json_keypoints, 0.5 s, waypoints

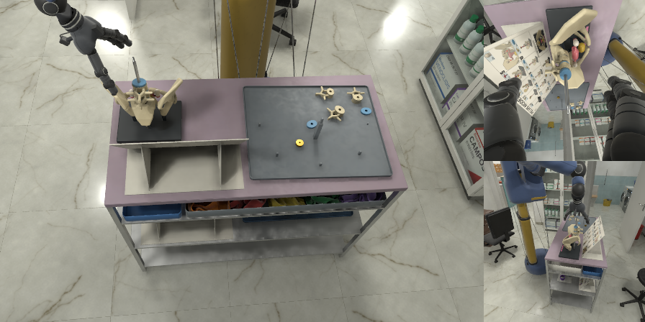R 150 -869 1230, 27 36 -89, -70 71 7, 152, tips 0 -91 177, 15 90 178, -15 90 178. Base. Camera 1013 -1221 2159, -34 38 -86, 67 74 6
{"arm": {"points": [117.9, -912.5, 1337.1, 210.6, -930.0, 1223.4, 89.2, -808.4, 1236.3], "thumb": [0.0, -91.4, 176.8], "index": [15.2, 90.0, 178.1], "middle": [-15.2, 89.8, 178.2]}, "base": [0.0, 0.0, 0.000]}

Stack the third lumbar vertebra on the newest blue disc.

{"arm": {"points": [138.5, -880.6, 1374.3, 220.2, -888.8, 1261.3, 115.5, -791.4, 1269.2], "thumb": [0.0, -74.2, 176.2], "index": [15.2, 68.2, 177.6], "middle": [-15.2, 69.2, 177.6]}}
